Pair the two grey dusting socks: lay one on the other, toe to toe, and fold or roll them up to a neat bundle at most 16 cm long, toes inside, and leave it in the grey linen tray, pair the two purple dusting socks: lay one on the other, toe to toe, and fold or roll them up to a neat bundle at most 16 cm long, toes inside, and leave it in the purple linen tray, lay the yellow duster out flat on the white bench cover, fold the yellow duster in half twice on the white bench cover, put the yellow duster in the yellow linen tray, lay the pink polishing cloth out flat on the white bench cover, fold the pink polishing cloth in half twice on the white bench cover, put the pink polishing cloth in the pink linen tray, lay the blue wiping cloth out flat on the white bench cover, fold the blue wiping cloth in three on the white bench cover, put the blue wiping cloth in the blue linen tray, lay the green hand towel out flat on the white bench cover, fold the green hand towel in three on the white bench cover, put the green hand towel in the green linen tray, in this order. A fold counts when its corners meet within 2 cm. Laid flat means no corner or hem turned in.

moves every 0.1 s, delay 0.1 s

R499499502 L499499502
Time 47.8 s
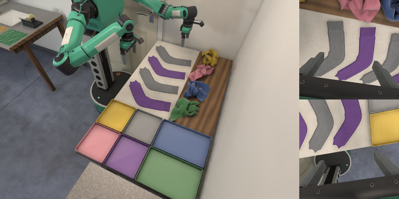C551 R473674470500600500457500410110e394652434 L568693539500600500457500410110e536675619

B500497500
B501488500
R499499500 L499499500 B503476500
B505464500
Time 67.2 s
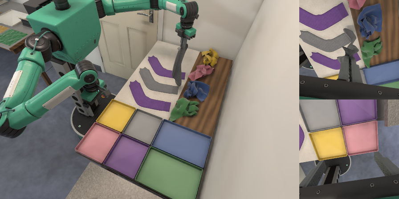C551 R442674381500600500457500410110e363652345 L552661477500600500561500421003e516629560

L488499478
L489500480
L490500483
L491499486
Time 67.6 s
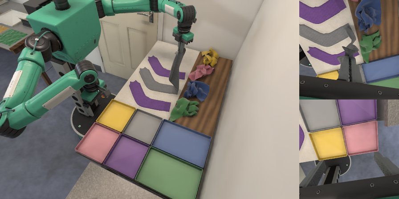C551 R442674381500600500457500410110e363652345 L547661467500600500561500421003e516629552

L493498489
L495498492
L497498495
L498499498
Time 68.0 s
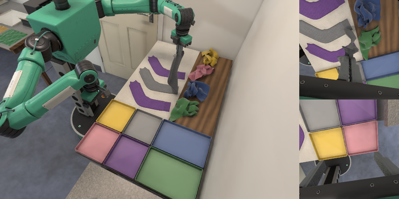C551 R442674381500600500457500410110e363652345 L544661462500600500561500421003e515629548

L498499500
hold
L499499501
hold
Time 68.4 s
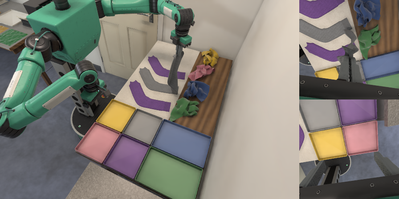C551 R442674381500600500457500410110e363652345 L544661461500600500561500421003e515629547

hold
hold
L499499503
hold
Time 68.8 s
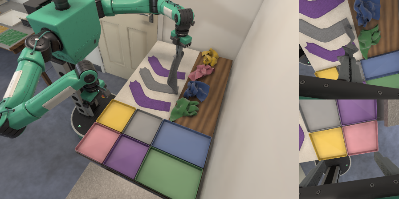C551 R442674381500600500457500410110e363652346 L544661461500600500561500421003e515629547

L500499503
hold
hold
hold
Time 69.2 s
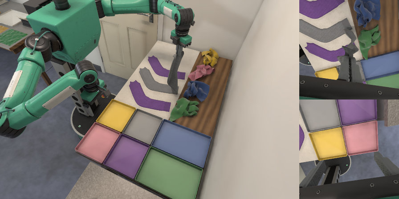C551 R442674381500600500457500410110e363652346 L544661461500600500561500421003e515629547

hold
hold
L500500503500502500500
L501501504500504500500
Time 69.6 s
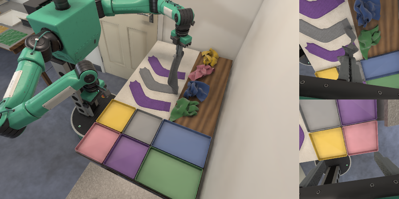C551 R442674381500600500457500410110e363652346 L544661461500600500561500421003e515629547

L502501505500507500500e500498500
L503502505500509500500
L504502506500511500500
L505502507500512500500
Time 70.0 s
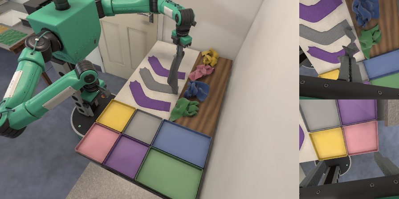C551 R442674381500600500457500410110e363653345 L545662462500600500552500415003e515629548

L505502508500513500500
L505503508500513500500
L505503508500513500500
L505502507500513500500
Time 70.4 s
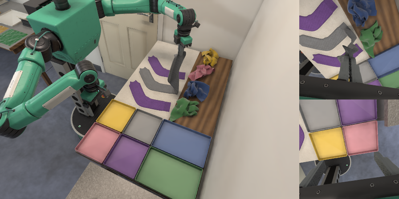C551 R442674381500600500457500410110e363653345 L547663465500600501538500407003e515630550

L504502506500512500500
L503502506500510500500
L502501505500507500500
L501501504499505500500
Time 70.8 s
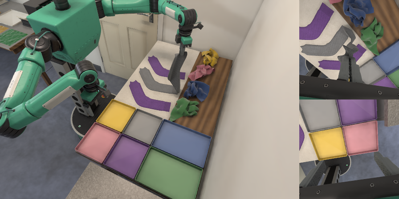C551 R442674381500600500457500410110e363653345 L550664467500600501522500402003e516631551

L497503504
L492506505500500500500
L489508506
L488510507500498500500e501504507
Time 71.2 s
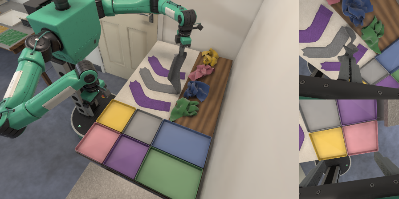C551 R442674381500600500457500410110e363653345 L549666468500600500518500402003e516632553

L487511507
L485513508500498501500
L484515509500498501500
L485515510500497500500
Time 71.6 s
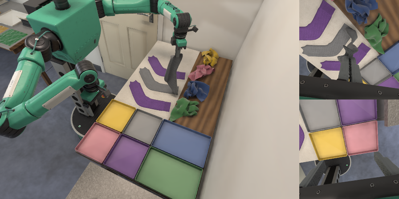C551 R442674381500600500457500410110e363652346 L543672471500600500521500402003e516635559

L485515510500497500500
L485515509500497500500
L486515509
L487515508500498500500
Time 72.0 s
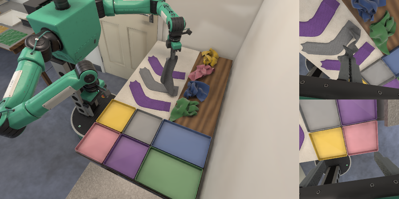C551 R442674381500600500457500410110e363652346 L537678474500600500524500403003e516638563

L489514508500498501500
L490512507500498501500
L491510507500498500500
L493507506
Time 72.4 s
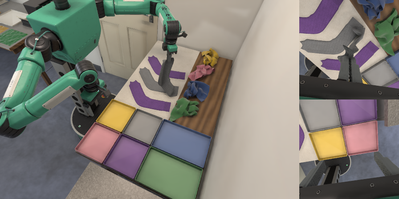C551 R442674381500600500457500410110e363652346 L533684477500600500527500404003e516642567

L495503504
hold
hold
hold
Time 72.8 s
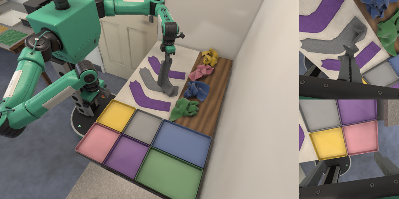C551 R442674381500600500457500410110e363652346 L531686478500600500528500404003e515643569

hold
hold
hold
hold
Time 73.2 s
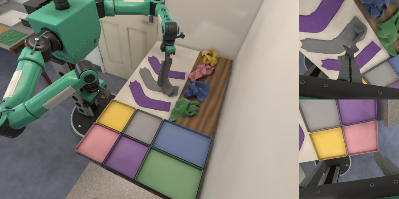C551 R442674381500600500457500410110e363652346 L531686478500600500528500404003e515643569

hold
hold
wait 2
L495503503500499500500e500499501
L491506504500498500500
